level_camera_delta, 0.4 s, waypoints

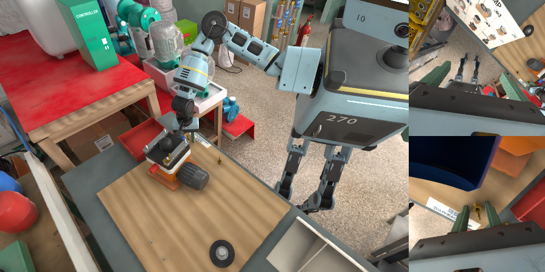R -102 748 656, 1 100 -1, -100 1 -2, 35. L 415 293 242, 0 100 0, -96 0 28, 110. Base. Camera 772, -3 74 67, 100 3 0

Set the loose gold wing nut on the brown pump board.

R500440500500499500501 L499500500500500500500 B500500500
